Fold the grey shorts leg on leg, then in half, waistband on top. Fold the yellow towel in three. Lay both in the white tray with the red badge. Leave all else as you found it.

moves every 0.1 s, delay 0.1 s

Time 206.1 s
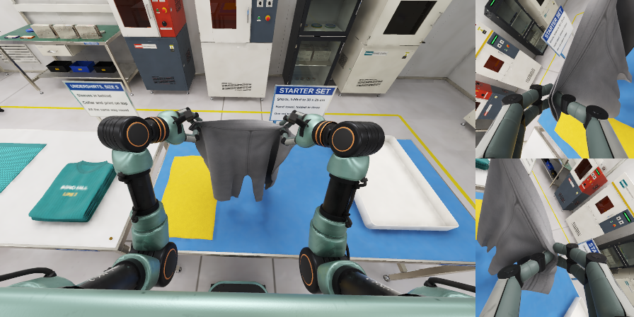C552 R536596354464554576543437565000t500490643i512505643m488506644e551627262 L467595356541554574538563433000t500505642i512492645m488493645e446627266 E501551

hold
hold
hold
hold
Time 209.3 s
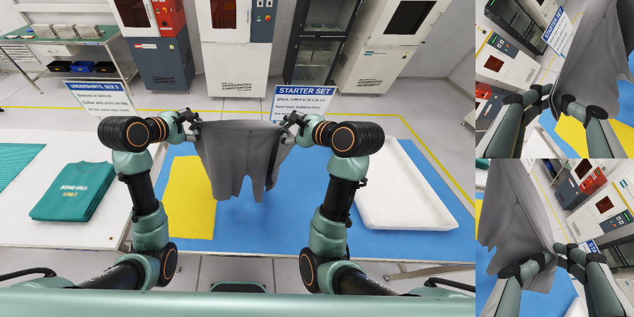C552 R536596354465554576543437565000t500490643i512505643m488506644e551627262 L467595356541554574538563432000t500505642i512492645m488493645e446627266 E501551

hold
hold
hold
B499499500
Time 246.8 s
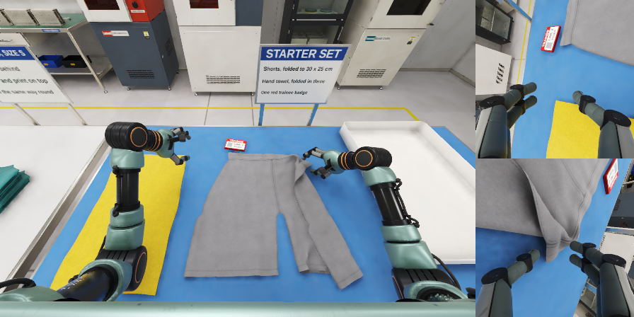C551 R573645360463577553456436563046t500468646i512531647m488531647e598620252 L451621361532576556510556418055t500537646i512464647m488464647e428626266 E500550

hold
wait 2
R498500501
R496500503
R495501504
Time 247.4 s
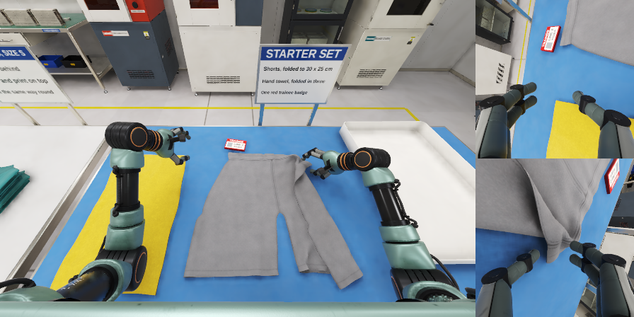C551 R572646360463576553456436563046t500468646i512531647m488531647e596621253 L451621361532576556510556418055t500537646i512464647m488464647e428626266 E500550

R494501504500500499500
R494500505
R494500506
R494500507
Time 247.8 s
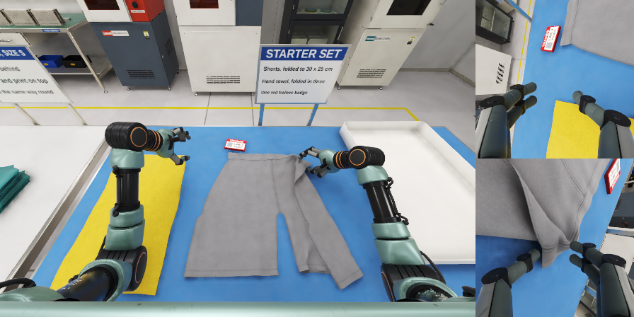C551 R571646363464577553456436563046t500468646i512531647m488531647e593622255 L451621361532576556510556418055t500537646i512464647m488464647e428626266 E500550

R494499508
R495499508
R496499508
R497499506
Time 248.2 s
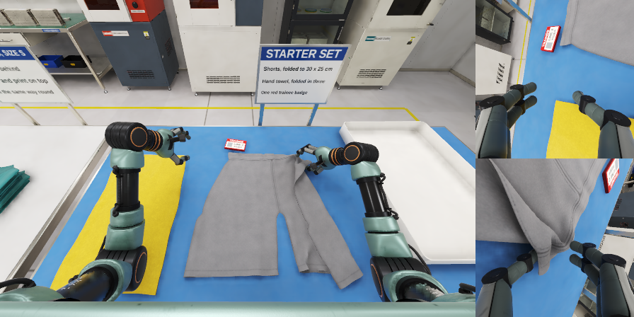C551 R568647367464577553456436563045t500469645i512531647m488531647e589623259 L451621361532576556510556418055t500537646i512464647m488464647e428626266 E500550

R498499505 L500499499
hold
hold
R500499499t500499500
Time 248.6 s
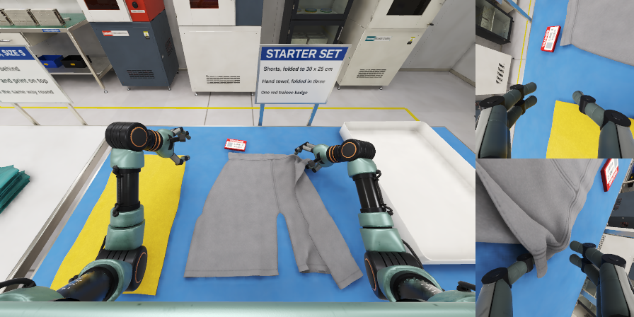C551 R567647369464577553456436563045t500468645i512531647m488531647e588622261 L451621361532576556510556418055t500537646i512464647m488464647e428626266 E500550

hold
Rt500503500i500496500m500497500
R500499498t500505499i500496499m500496499
R501500498t500511498i500491498m500491498
R501500497t500517495i500487496m500486496
R501500497t500501501i500498501m500498501
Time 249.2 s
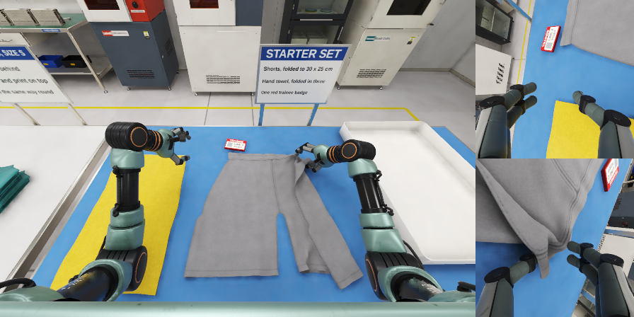C551 R568647368464577553456436563027t500479643i512523645m488522645e588622260 L451621361532576556510556418055t500537646i512464647m488464647e428626266 E500550

R501499497t500499501i500500501m500501501
R502499497t500503500i500497500m500497500
Rt500499501i500501500m500500501
R501499498t500505499i500496499m500495499
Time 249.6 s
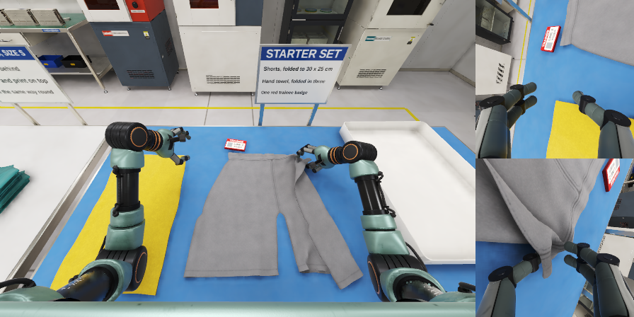C551 R569647367464577553456436563023t500480644i512521646m488520646e589622259 L451621361532576556510556418055t500537646i512464647m488464647e428626266 E500550

R501499497t500499502i500499501m500499501
R501500497t500502501i500497501m500496500
R501500497t500502501i500497501m500497501
R501499497t500504500i500496500m500496500
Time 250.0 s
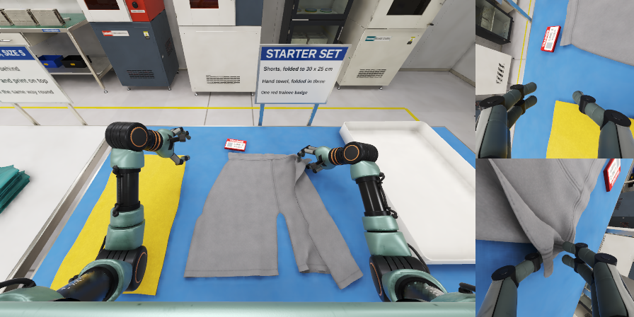C551 R569647367464577553456436563020t500481645i512519646m488518646e590622259 L451621361532576556510556418055t500537646i512464647m488464647e428626266 E500550

R501499497t500505500i500495500m500496500
R501500497t500505500i500495500m500495500
R501500497t500504500i500496500m500495500
R501499497t500505500i500495500m500495500
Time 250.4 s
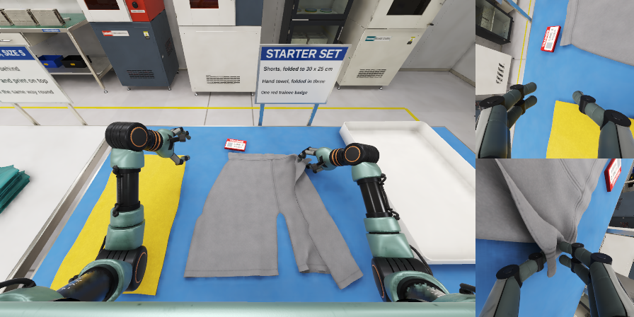C551 R570648366464577553456436563010t500486645i512514646m488513647e590622258 L451621361532576556510556418055t500537646i512464647m488464647e428626266 E500550

Rt500505500i500495500m500495500
Rt500505500i500495500m500495500
Rt500505500i500495500m500495500
Rt500505500i500495500m500495500
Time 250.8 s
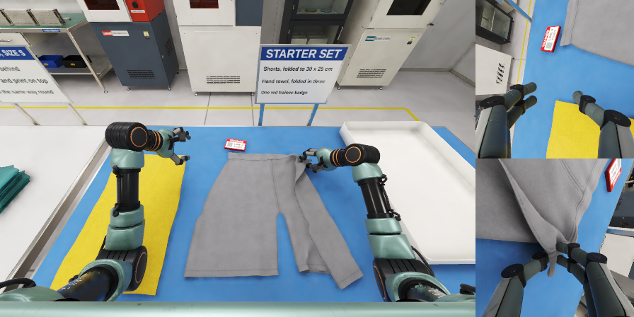C551 R570648365464577553456436563000t500492646i512509647m488508647e591622257 L451621361532576556510556418055t500537646i512464647m488464647e428626266 E500550

Rt500506500i500495500m500494500
Rt500505499i500494499m500493499
Rt500502499i500493499
Rt500511495i500492496m500491496
Rt500520490i500486493m500485492
Rt500527485i500481490m500479489
Rt500526485i500481490
hold
R500495500500499499500
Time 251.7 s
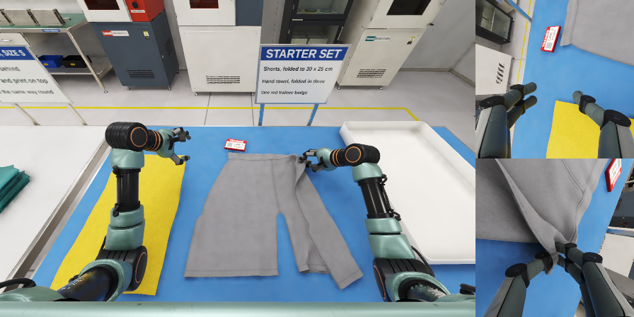C551 R570648365464577553456436563000t500494646i512506647m488505648e591622257 L451621361532576556510556418055t500537646i512464647m488464647e428626266 E500550

R500491501500498499500
R499488502500498498500
R499488501500497498500
R498486502500497498500
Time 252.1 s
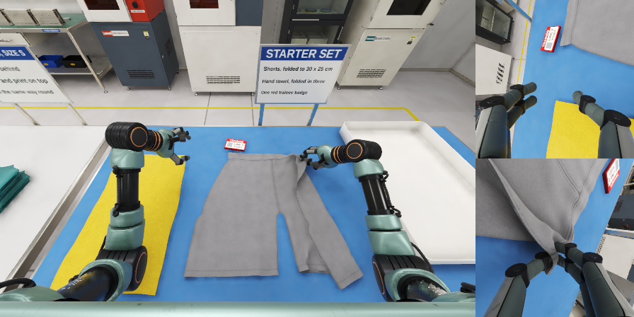C551 R570643366464578551452437561000t500494646i512506647m488505648e591621260 L451621361532576556510556418055t500537646i512464647m488464647e428626266 E500550

R497486502500497497500
R496485503500496497500
R495484503500496497500
R495484503500496497500
